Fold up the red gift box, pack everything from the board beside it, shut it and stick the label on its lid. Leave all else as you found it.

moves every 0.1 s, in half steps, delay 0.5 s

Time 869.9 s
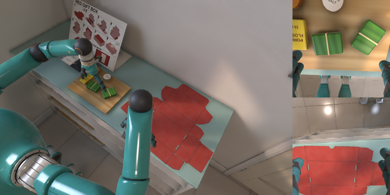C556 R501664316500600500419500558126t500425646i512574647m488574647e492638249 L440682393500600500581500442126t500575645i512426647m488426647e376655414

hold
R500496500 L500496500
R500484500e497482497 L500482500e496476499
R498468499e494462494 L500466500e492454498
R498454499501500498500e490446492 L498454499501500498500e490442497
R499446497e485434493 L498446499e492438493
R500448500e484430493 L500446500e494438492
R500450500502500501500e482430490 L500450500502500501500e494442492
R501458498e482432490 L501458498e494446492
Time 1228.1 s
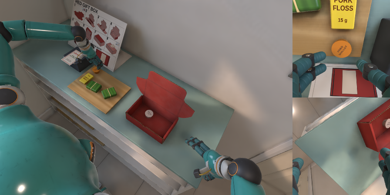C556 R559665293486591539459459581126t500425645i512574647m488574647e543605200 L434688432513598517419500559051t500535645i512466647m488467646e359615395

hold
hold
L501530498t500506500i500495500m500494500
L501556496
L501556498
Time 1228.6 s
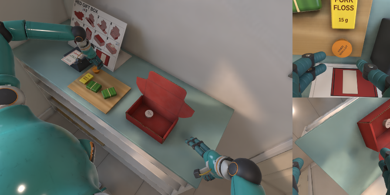C556 R559666293486591539459459581126t500425645i512574647m488574647e543605200 L434688432513598517419500559051t500535645i512466647m488467646e359615395

L502538501m500498500
L501520498
hold
hold
hold
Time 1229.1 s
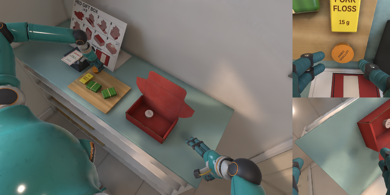C556 R559666293486591539459459581126t500425645i512574647m488574647e543605200 L434694432512598517419500559058t500539645i512463647m488463647e360617396

hold
Lt500496500i500504500m500504500
Lt500488500i500512500m500512500
Lt500488500i500512500m500512500
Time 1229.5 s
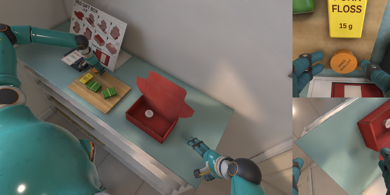C556 R559666293486591539459459581126t500425645i512574647m488574647e543605200 L434699432513598517419500559062t500540645i512461647m488461646e361619397

Lt500499500i500501500m500501500
Lt500491498i500507498m500507499
Lt500496500i500504500m500504500
Lt500490498i500508499m500508499
Lt500482494i500516496m500514496
L500498500t500475490i500520493m500518494
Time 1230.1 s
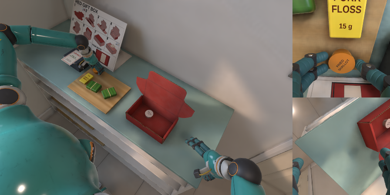C556 R559666293486591539459459581126t500425645i512574647m488574647e543605200 L434699432513598517419500559042t500530646i512471647m488471647e361619397

L502486501t500480492i500517494m500515495
L502468501t500480494i500517495m500515496
L502446501t500482495i500516496m500514497
L502436501t500483495
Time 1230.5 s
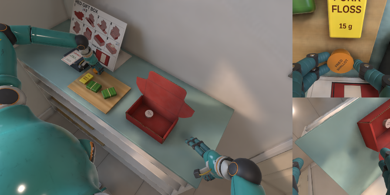C556 R559666293486591539459459581126t500425645i512574647m488574647e543605200 L434699432513598517419500559036t500527645i512473647m488474646e361619397

L501456498t500484495i500515496m500513497
Lt500485496i500513497m500511497
Lt500487496i500511497m500510497
Lt500488497m500509498
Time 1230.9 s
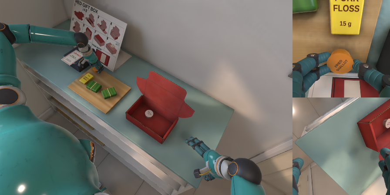C556 R559666293486591539459459581126t500425645i512574647m488574647e543605200 L435696432513598517419500559034t500526644i512474646m488475646e360618396

Lt500491498i500509498m500506498
Lt500493499i500507499m500505499
L514496482t500494499i500506499m500504499
L541488446t500493498
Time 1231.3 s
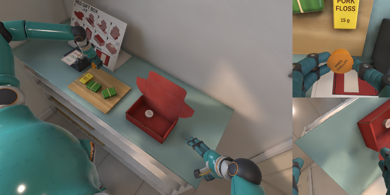C556 R559666293486591539459459581126t500425645i512574647m488574647e543605200 L435687432513598517419500559034t500526645i512474646m488475646e359615395

L560482419t500493498
L565482412t500494498m500503499e541498516
L565484412e551496517
L565486412
L565486410t500493498m500505499
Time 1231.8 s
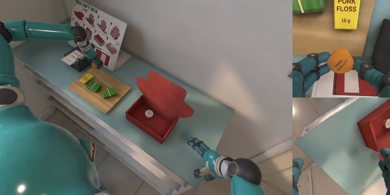C556 R559666293486591539459459581126t500425645i512574647m488574647e543605200 L436687430513598517419500559036t500527646i512474647m488475646e359615396

L567484410t500492498i500507498
L568484413t500491498m500506499
L568488415i500508498e590500508
L571492418e601500501
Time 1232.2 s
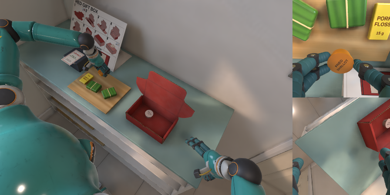C556 R559665293486591539459459581126t500425645i512574647m488574647e543604200 L449683412513598517419500559036t500527645i512474647m488474646e368615399

L574494421t500492498e605502494
L578496422e607504487
L582502424e608506479
L583504426t500493498i500507498m500505499e609506470
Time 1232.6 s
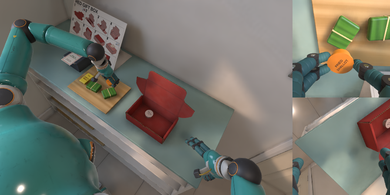C556 R559666293486591539459459582126t500425645i512574647m488574647e543604200 L464680393513598517419500559035t500527645i512474647m488474646e385617402

L584502424e605504461
L584506424e602508453
L585508427t500492498e595508447
L567536442t500491498e576524455
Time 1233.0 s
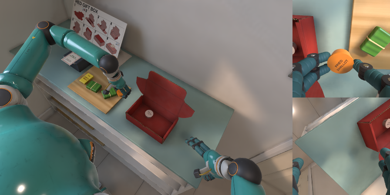C556 R559665293486591539459459581126t500425645i512574647m488574647e543605200 L480678375512598517419500559035t500527645i512474647m488474646e407617401

L536570468t500490497i500508498m500507498e542540474
L513586487t500489497i500509498
L503574497t500488497i500510498m500508498
L499556502t500489497
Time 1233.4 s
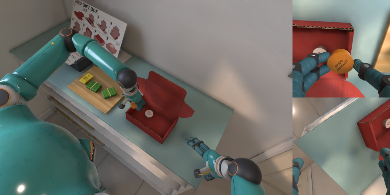C556 R559665293486591539459459581126t500425645i512574647m488574647e543604200 L496679360512598517419500559035t500527645i512474646m488474646e431618393

L499540502
L498524499m500507498
L498510499t500490497i500509497
Li500509498
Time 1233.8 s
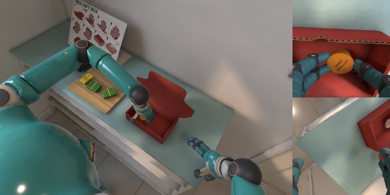C556 R559666293486591539459459581126t500425645i512574647m488574647e543604200 L508690350512598517419499559035t500527645i512474646m488474646e442625386

Lt500491498m500506499
hold
hold
Lt500492498i500507498m500505499
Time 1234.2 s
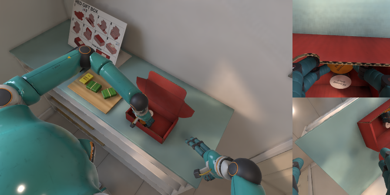C556 R559666293486591539459459581126t500425645i512574647m488574647e543605200 L508701350512598517419500559035t500527645i512474647m488475646e442631385

Lt500497499i500502499m500502499
Lt500501500i500499500m500499500
Lt500502500i500498500m500498500
Lt500503500i500497500m500497500
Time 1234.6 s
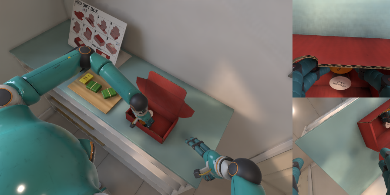C556 R559666293486591539459459581126t500425645i512574647m488574647e543604200 L508701350513598517419500559035t500527645i512474647m488474646e442631385

Lt500504500i500496500m500495500
Lt500506500i500494500m500494500
hold
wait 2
L500496500
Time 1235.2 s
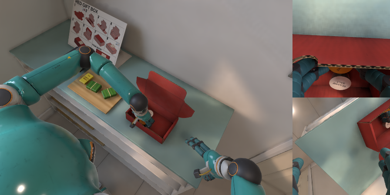C556 R559666293486591539459459581126t500425645i512574647m488574647e543604200 L508701350513598517419500559041t500530645i512471647m488472646e442631385

L500478500
L500452500
L500424500
L495410503
L472422522e468450521
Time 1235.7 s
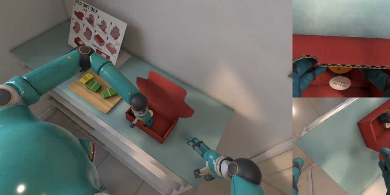C556 R559666293486591539459459581126t500425645i512574647m488574647e543604200 L508701350513598517419500559051t500535645i512466647m488467646e442631385

L447448548e439462539
L428472565e417478549
L422486571
L419494573
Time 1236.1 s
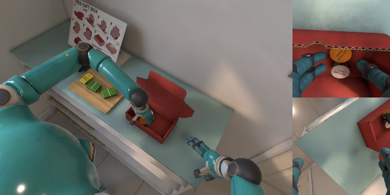C556 R559666293486591539459459581126t500425645i512574647m488574647e543604200 L508694350513598517419500559051t500535645i512466647m488467646e442626386

L419498573
L420500571499504502500
L419502566499512502500
L424506557499522504500e400492509
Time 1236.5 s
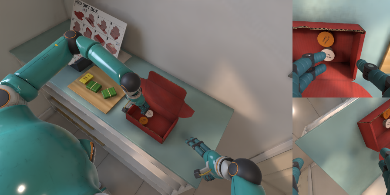C556 R559666293486591539459459581126t500425645i512574647m488574647e543605200 L497679359513598517419501559051t500535645i512466647m488467646e430618393

L431508549501530504500e409490502
L443508538501534504500
L453508529498536506500
L463510524498538506500
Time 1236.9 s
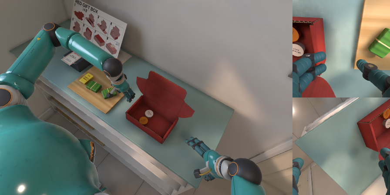C556 R559666293486591539459459581126t500425645i512574647m488574647e543605200 L480678375513598517420501560051t500535645i512466647m488467646e407617401

L467510519501538504500
L470510515501536504500
L472508516498536506500
L473508518498536506500
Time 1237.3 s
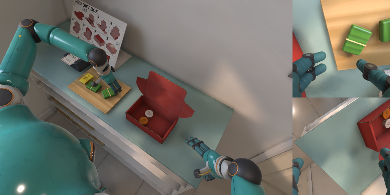C556 R559665293486591539459459581126t500425645i512574647m488574647e543604200 L465680385514598514434499575051t500535645i512466647m488467646e387616402

L471508518499536504500
L470508515499536504500
L470510515501536504500
L474510517501536504500
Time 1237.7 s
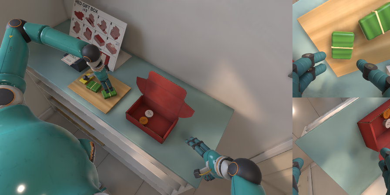C556 R559666293486591539459459581126t500425645i512574647m488574647e543605200 L457682390514599509458497590051t500535645i512466647m488467646e377616401

L474510517499536504500
L472510516499538504500
L470508515501538504500
L470508513500536506500
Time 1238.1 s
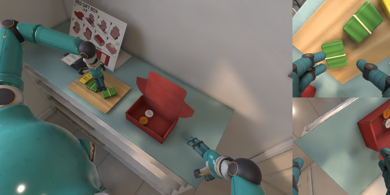C556 R559666293486591539459459581126t500425645i512574647m488574647e543604200 L451684393512599504484498599051t500535645i512466647m488467646e370616400

L470510513498536506500
L470510513499536504500e484492493
L472508514499534504500e485490493
L482504509499522502500
